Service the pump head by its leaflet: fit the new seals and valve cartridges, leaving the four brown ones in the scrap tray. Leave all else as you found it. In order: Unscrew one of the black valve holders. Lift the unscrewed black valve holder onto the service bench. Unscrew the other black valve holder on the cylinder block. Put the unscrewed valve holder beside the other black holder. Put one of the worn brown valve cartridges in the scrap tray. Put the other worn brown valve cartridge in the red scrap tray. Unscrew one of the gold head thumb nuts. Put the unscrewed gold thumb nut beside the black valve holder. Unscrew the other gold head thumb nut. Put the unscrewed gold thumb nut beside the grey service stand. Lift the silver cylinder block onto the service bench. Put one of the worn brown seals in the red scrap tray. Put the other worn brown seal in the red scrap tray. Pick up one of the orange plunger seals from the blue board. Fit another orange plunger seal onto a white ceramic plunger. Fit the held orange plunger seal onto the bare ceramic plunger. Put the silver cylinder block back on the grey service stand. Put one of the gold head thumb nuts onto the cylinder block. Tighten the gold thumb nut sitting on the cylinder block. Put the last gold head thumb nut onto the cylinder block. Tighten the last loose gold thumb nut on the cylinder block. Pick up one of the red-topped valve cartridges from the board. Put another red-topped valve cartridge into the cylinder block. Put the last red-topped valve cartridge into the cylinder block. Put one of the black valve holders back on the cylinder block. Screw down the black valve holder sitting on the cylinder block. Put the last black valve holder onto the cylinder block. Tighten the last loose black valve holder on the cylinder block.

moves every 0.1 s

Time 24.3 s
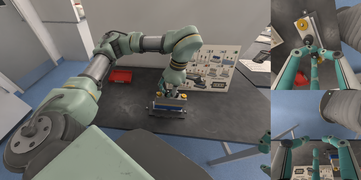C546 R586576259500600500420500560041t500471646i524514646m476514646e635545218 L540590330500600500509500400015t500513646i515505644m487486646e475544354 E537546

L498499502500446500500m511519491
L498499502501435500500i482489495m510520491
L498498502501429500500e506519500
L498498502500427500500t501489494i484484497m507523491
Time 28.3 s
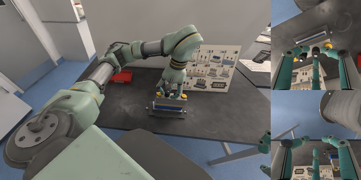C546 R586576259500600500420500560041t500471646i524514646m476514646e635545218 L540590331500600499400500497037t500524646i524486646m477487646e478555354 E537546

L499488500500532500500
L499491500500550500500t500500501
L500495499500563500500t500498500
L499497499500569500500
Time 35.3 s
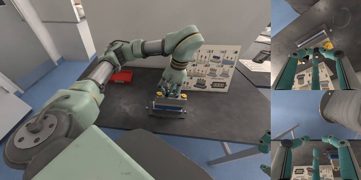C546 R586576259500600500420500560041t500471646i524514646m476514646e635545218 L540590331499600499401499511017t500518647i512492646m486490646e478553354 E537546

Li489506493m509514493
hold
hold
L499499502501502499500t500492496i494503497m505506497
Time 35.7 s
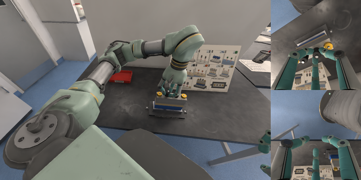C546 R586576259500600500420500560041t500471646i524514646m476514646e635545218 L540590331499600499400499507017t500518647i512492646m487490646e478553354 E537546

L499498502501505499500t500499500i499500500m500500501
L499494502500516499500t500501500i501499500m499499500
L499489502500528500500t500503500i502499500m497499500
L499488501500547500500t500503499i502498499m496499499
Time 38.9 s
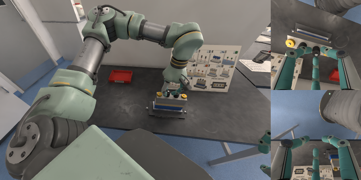C546 R586576259500600500420500560041t500471646i524514646m476514646e635545218 L540588331501600500423500436029t500523647i518489646m480488647e472523349 E537546

Li504498501
L500499500500499500500t500495500i498502501m505503500
L500499500500497500500
L500499499500495500500t500495500i497502501m505503500
L500500499500494500500t500500499i495502500m505503500
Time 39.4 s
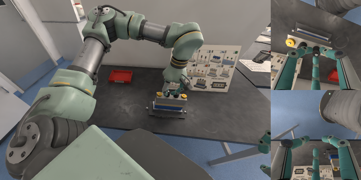C546 R586576259500600500420500560041t500471646i524514646m476514646e635545218 L540588331500600500426500433022t500520647i516491647m484491647e473523350 E537546

L500500500500487500500i495502500m503502500
L500500500500475500500t500500499i494503499m501501499
L499499499500458500500t500494499i495502498m506504497
L499499499500442500500t500490497i491504495m510507494
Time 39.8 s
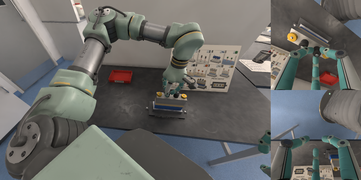C546 R586576259500600500420500560041t500471646i524514646m476514646e635545218 L540589331500600500449500414020t500520647i514493647m485491647e473524350 E537546

L499499499500430500500t500489496i490503494m512508493
L499499499500424500500t500491497i491504495m511508494
L499499499500422500500t500491496i490505494m512509493
L500498499500421500500t500490496i489506494m513511492e502515504
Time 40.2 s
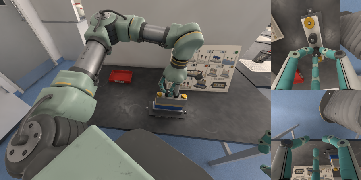C546 R586576259500600500420500560041t500471646i524514646m476514646e635545218 L540589331500600500529500404018t500519646i514493646m486490647e473526350 E537546

L500499498500421500500t500489495i487507493m514512491
L500498498500421500500m514512492
L500498498500421500500
L501499498501421500500t500490496
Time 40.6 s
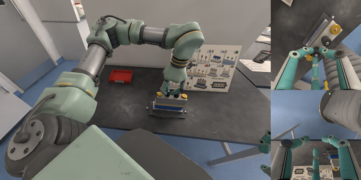C546 R586576259500600500420500560041t500471646i524514646m476514646e635545218 L540588331500600500592500461018t500518646i513492646m485490647e473530352 E537546

L501499498501420500500
L502499498501420500500
L502499499500421499500t500491496m513514491
L502499499500421499500
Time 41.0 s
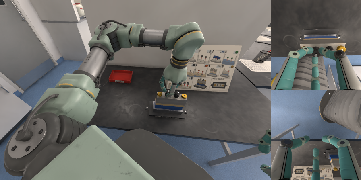C546 R586575259500600500420500560041t500471646i524514646m476514646e635545218 L540588331499600500593501537018t500517646i514492647m486489647e474534353 E537546

L502499499501421499500
L502499499501421500500e507518502
L502499499501421500500i485507492
L502499500500420500500
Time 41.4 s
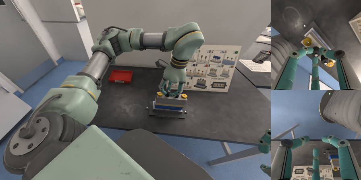C546 R586576259500600500420500560041t500471646i524514646m476514646e635545218 L540588331499600500520500598018t500518646i515492647m486490647e475540354 E537546

L502499500500420500500
L502499500500420499500
L501499500501421500500
L501499500501421500500e508521500
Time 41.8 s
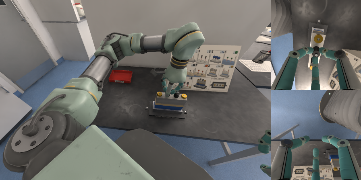C546 R586576259500600500420500560041t500471646i524514646m476514646e635545218 L540588331499600499437500578018t500518646i514492647m486490646e476546354 E537546

L501498501501421500500
L501498501500420499500i485505492m512514492
L500498501500433499500
L500498501500457499500
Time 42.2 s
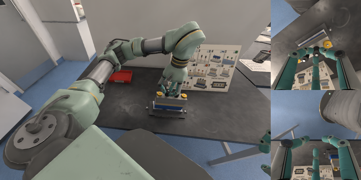C546 R586575259500600500420500560041t500471646i524514646m476514646e635544218 L540588331500600499400500507018t500519647i514493646m486492647e478552354 E537546

hold
L500498501501493500500
hold
hold
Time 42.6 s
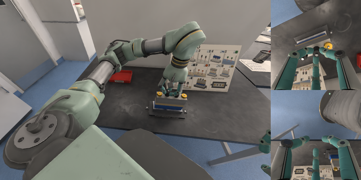C546 R586575259500600500420500560041t500471646i524514646m476514646e635544218 L540588331500600499400500496018t500519647i514493646m486492647e479553354 E537546

L499498501500502500500t500491496i490504495m509509494
L499498501500506500500t500497499i496501499m503503499
L499496501500516500500t500501500i501500500m499500500
L499493501500529499500t500502500i502499500m498499500
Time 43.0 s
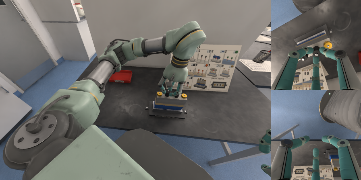C546 R586575259500600500420500560041t500471646i524514646m476514646e635544218 L540588331499600499400499505021t500521647i515492647m484491647e479552354 E537546

L499492501500548499500t500503500i503498500m497498500
L499492500500563499500t500504499i503498499m496498499
L499494499500574500500t500503500m497498500
L499496499500578500500t500501500i503499500m497498500e497481499
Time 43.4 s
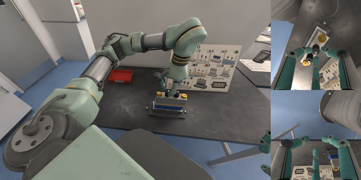C546 R586575259500600500420500560041t500471646i524514646m476514646e635544218 L541586331500600500426500567029t500525647i518490646m481490646e477546354 E537546

L499498499500579500500t500499500i502499500e496482499
L499499500500579500500
L499499500500580500500i501499500
L499498499500580499500
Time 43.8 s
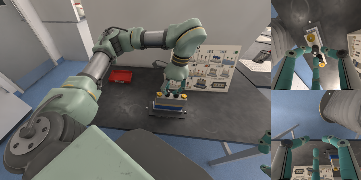C546 R586576259500600500420500560041t500471646i524514646m476514646e635545218 L541586331499600500505500600031t500524647i520489646m480488647e475540353 E537546

L499498499500580499500
L499499499500580500500
L499499499500580500500
L499499499500580500500e499489498
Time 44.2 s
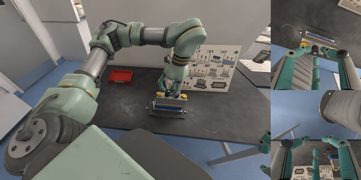C546 R586576259500600500420500560041t500471646i524514646m476514646e635545218 L541586331499600500581500559031t500524647i520489646m480488647e474534353 E537546

L499499500500580500500
L499499500500580500500
L498499500500579500500
L499499499500579500500
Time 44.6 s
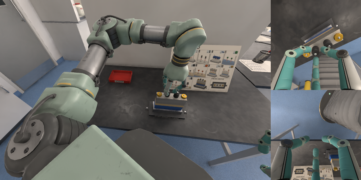C546 R586576259500600500420500560041t500471646i524514646m476514646e635545218 L541586331500600501597500475031t500524647i520489646m480488647e474531352 E537546

L499499499499580500500
L499499499499580500500
L499499499499580500500
L499499499500580499500
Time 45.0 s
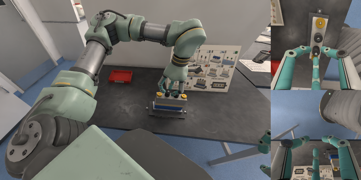C546 R586576259500600500420500560041t500471646i524514646m476514646e635545218 L541586331500600500542500409031t500524647i520489646m480488647e473526351 E537546

L499500499500580499500
L499502499500580500500
L499504499500580500500
L499506499500576500500
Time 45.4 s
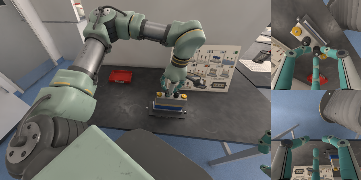C546 R586576259500600500420500560041t500471646i524514646m476514646e635545218 L541587331500600500456500410031t500524647i520489646m480488647e473523350 E537546

L499504499500555500500
L499502499500531500500i502500501
hold
L500500499500504500500i505499502
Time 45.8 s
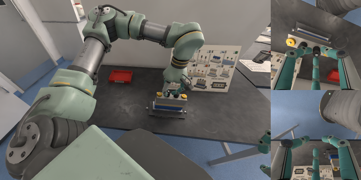C546 R586576259500600500420500560041t500471646i524514646m476514646e635545218 L541588331500600500426500433029t500524647i517489645m480488647e473523349 E537546

hold
Li506499502
Li507498503
L499500499500499500500t500495500i499501502m505503500
L499501499500497500500i498501501
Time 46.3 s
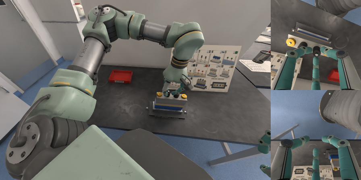C546 R586576259500600500420500560041t500471646i524514646m476514646e635545218 L541588331501600500426500433026t500521647i517490647m481489647e473523349 E537546

L499501499500495500500t500495500i497502501m505503500
L499501500500494500500t500500499i495503500m505503500
L499500500500487500500m501500500
L499500500500475500500t500499499i499500499m502501499
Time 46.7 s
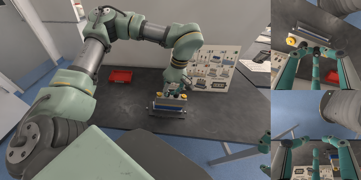C546 R586576259500600500420500560041t500471646i524514646m476514646e635545218 L540589331500600500433500426021t500521646i514493647m484491648e473523350 E537546

L499499499500458500500t500493499i494502497m506504497
L498499500500442500500t500489497i489504494m512508494
L499499500500430500500t500488495i485505492m515511491e502513504
L499499500500424500500
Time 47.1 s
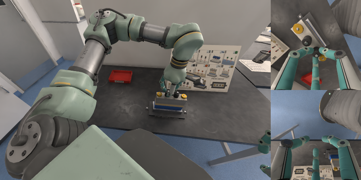C546 R586576259500600500420500560041t500471646i524514646m476514646e635545218 L540589331500600500489500401018t500518646i514493646m485490647e473525350 E537546

L499499500500422500500
L499498499500421500500m513511492
L499498499500421500500
L500498498500421500500
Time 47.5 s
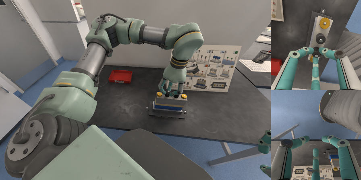C546 R586576259500600500420500560041t500471646i524514646m476514646e635545218 L540589331500600500569500428018t500518646i513493646m485490647e473529351 E537546

L500498498500421500500
L500498498500421500500
L500498498500421500500m514513491
L501498498501421500500
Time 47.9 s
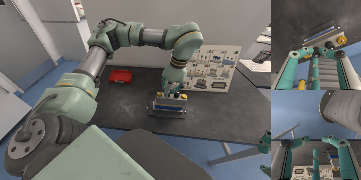C546 R586576259500600500420500560041t500471646i524514646m476514646e635545218 L540589331500600500600500496018t500518646i513492646m485490647e473533352 E537546

L501498498501421500500
L502498498501421500500e504518503
L502498499501421500500
L502498499500421500500
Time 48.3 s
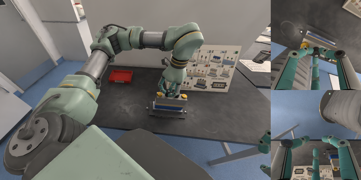C546 R586576259500600500420500560041t500471646i524514646m476514646e635545218 L540589331499600500567500574018t500518646i514492646m485490647e474538353 E537546

L502498500500421499500
L502498500501421499500
L502498500501421500500
L502498500501421500500
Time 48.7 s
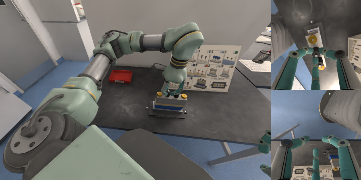C546 R586576259500600500420500560041t500471646i524514646m476514646e635545218 L540588331499600500475500597018t500518646i514492646m486490647e475543354 E537546

L502498501501421500500i485506493m512514492
L501498501501421499500e508522500
L500498501500421500500
L500498501500421499500
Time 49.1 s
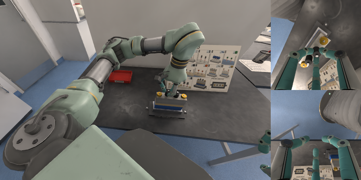C546 R586576259500600500420500560041t500471646i524514646m476514646e635545218 L540588331499600499410500543018t500518646i512492646m484492647e477549354 E537546

L500498501500434500500t500490496i487506493m515511491
L500499501501458500500
L500499501501480500500
Li489506494
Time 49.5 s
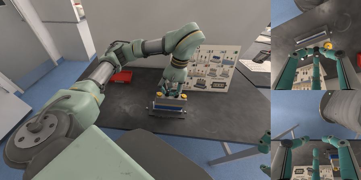C546 R586576259500600500420500560041t500471646i524514646m476514646e635545218 L540588331499600499400499497018t500519646i512492646m484492647e479553354 E537546

hold
hold
L499499501500502499500t500492497i491504496m512508494
L499498501500506499500t500497499i497501499m504503498
L499496501500516500500t500501500i501500500m499500500
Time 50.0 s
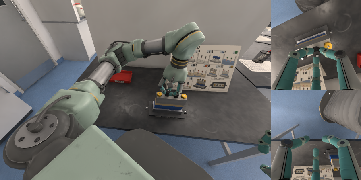C546 R586576259500600500420500560041t500471646i524514646m476514646e635545218 L540588331500600499400500496018t500519647i512493646m484492647e479554354 E537546

L499494500501529500500t500502500i502499500m498499500
L499493500501548500500t500503500i502498500m497499500
L499492499500563500500t500504500i503498500m496498500
L499494499500574500500
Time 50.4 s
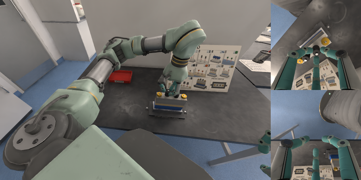C546 R586576259500600500420500560041t500471646i524514646m476514646e635545218 L540587331499600500408500540025t500523647i516491646m481491647e478549354 E537546

L499496499500578500500t500501500
L499498499500579499500i503498500m499498500
L498499500500579500500e495485499
L498499500500579500500i503498501
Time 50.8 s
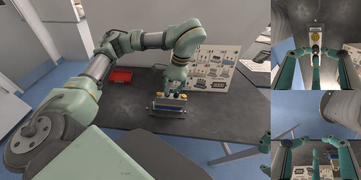C546 R586576259500600500420500560041t500471646i524514646m476514646e635545218 L540586331499600500471500596030t500524647i518489646m479489647e476542354 E537546

L499499499500580500500
L499499499500580500500m500500499
L499499499500580500500i501500500
L499499499500580500500
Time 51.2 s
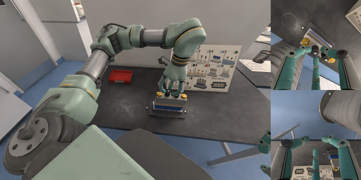C546 R586576259500600500420500560041t500471646i524514646m476514646e635545218 L540586331499600501556500583031t500524647i520488647m479489647e474536353 E537546

L499498499500580500500
L499498499500580500500
L499498499500580500500
L499499499499580500500
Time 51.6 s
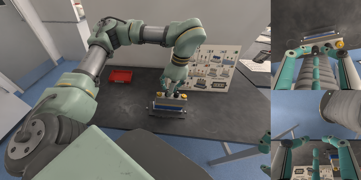C546 R586576259500600500420500560041t500471646i524514646m476514646e635545218 L540586331500600501600500509031t500524647i520488647m479489646e473531352 E537546

L499499500500580500500
L499499500500580500500
L499498499500580500500
L499498499500580500500
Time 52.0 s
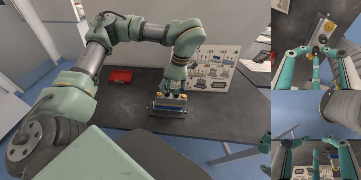C546 R586576259500600500420500560041t500471646i524514646m476514646e635545218 L540586331500600501569500428031t500524647i520488647m479489646e473527351 E537546

L499499499500580500500
L499501499500580500500e501497499
L499503499500580500500
L499505500500580500500
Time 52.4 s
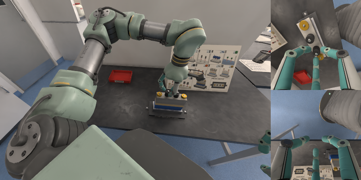C546 R586576259500600500420500560041t500471646i524514646m476514646e635545218 L540586331500600500488500401031t500524647i520488647m479489646e473524350 E537546

L499506500500575500500
L499504500500555500500
hold
L499501499500513500500i504500501
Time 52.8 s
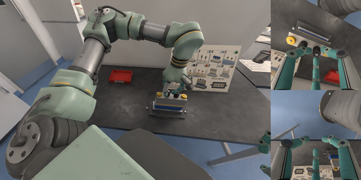C546 R586576259500600500420500560041t500471646i524514646m476514646e635545218 L540588331501600500429500430029t500524647i517489646m479489646e473523350 E537546

L500500499
Li505499501
hold
Li506498502
L500499499500499500500t500494500i499501502m504502501
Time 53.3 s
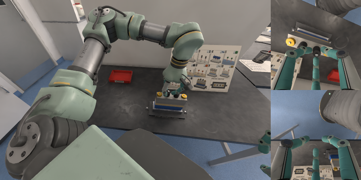C546 R586576259500600500420500560041t500471646i524514646m476514646e635545218 L540588331501600500426500433029t500524647i518490645m479489646e473523350 E537546

L500499499500497500500i498501501m504502500
L500500499500495500500t500494500i497501501m504502500
L499500499500494501500t500500499i496502500m505502500
L499499500500487500500t500500499i496502500m505502500
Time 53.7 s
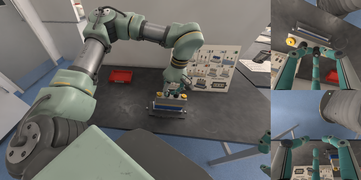C546 R586576259500600500420500560041t500471646i524514646m476514646e635545218 L540588331500600500430500429022t500520647i515491647m484491647e473524350 E537546

L499499500500475500500i496503500m502501500
L499499499500458500500t500495499i497502498m503502498
L499499499500442500500t500491497i492503495m508505495
L499499499500430500500t500487495i486505492m513509492
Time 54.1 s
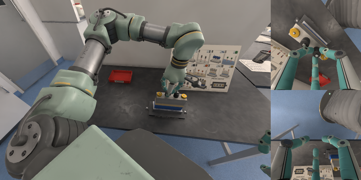C546 R586576259500600500420500560041t500471646i524514646m476514646e635545218 L540588331500600500460500408020t500520647i514494646m485489647e473525350 E537546

L499498499500424500500m512512492
L499498499500422500500i486503493m510514492
L498498499500421500500i486500494m508517492
L498497499500421500500i486496495m505520493
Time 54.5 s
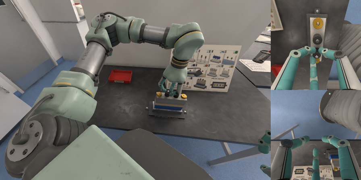C546 R586576259500600500420500560041t500471646i524514646m476514646e635545218 L540589331500600500552500415015t500517646i512498644m490485645e473528351 E537546

L498497498500421500500t500490495i487494496m503522493
L498498497500421500500
L499499496500421500500i492498497m508520492
L499499496500421500500
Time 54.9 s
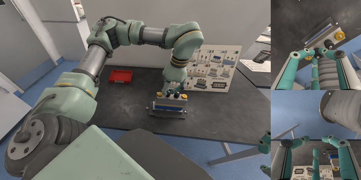C546 R586576259500600500420501560041t500471646i524514646m476514646e635545218 L540588331500600500599500486016t500517646i508493644m484487646e473531351 E537546

L500498496500421500500e505517503
L501498496500421500500e506519503
L502498496500422500500i495500498
L503498496500422500500
